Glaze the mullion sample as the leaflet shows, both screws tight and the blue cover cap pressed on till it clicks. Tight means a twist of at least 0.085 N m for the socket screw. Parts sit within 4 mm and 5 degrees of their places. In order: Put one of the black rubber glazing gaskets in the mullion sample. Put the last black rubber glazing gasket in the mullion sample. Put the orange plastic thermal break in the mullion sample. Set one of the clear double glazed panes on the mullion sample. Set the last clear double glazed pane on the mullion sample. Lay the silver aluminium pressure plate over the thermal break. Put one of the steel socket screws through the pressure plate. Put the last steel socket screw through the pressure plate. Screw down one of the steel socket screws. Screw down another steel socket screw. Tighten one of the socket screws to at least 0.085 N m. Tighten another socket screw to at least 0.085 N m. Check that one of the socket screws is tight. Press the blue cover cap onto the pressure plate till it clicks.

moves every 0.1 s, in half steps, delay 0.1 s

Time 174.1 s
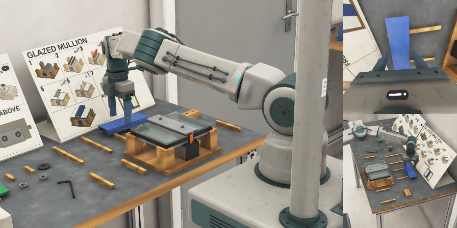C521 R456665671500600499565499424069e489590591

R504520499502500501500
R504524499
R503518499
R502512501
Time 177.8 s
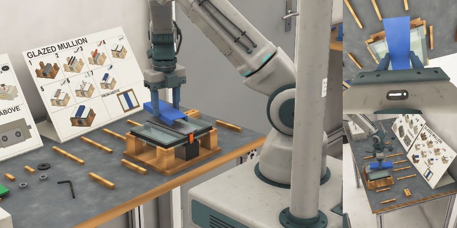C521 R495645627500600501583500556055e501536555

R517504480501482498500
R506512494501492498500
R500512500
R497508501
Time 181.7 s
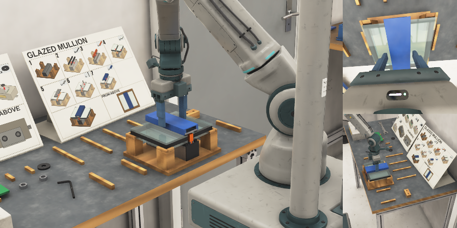C521 R498650622500600499573500569070e504534556

R502480501
R502456501
R507428492e529466463
R517408480e546454450
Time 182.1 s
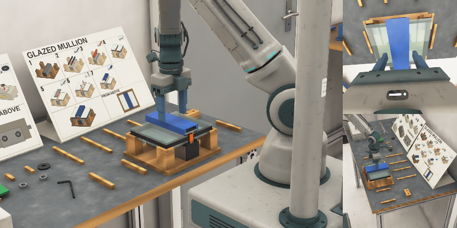C521 R498644622500600499572500569070e506532554

R531398462e571442439
R543400451e590438437
R545414452e594446445
R540432463
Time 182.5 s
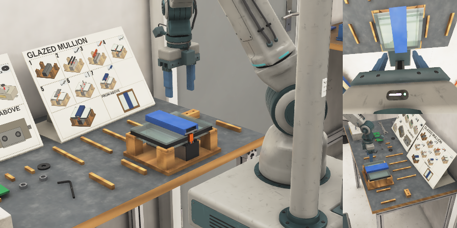C521 R505623614500600500573500569070e519521543

R527456475
R517474487
R508490494
hold
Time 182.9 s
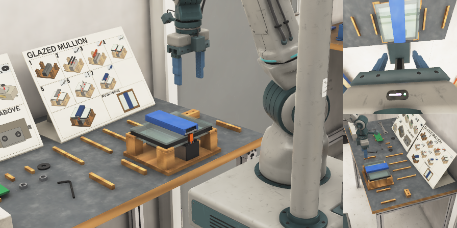C521 R510615610500600499573500569070e533514537

hold
hold
R500498500
hold
hold
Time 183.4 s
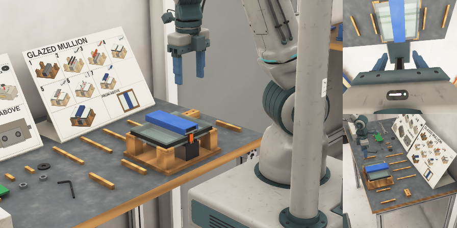C521 R510615610500600499573500569070e534514537

hold
hold
hold
hold
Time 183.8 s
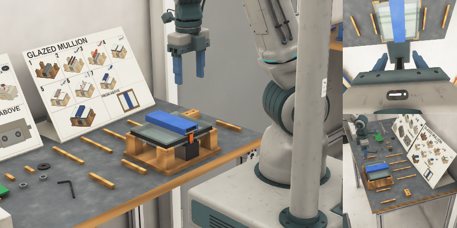C521 R510615610500600499573500569070e534514537

hold
hold
hold
hold
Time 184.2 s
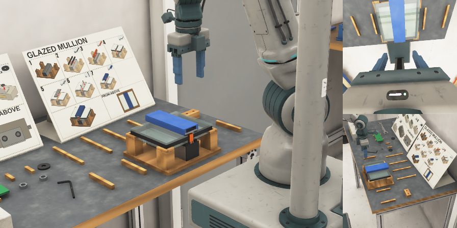C521 R510615610500600499573500569070e534514537

done
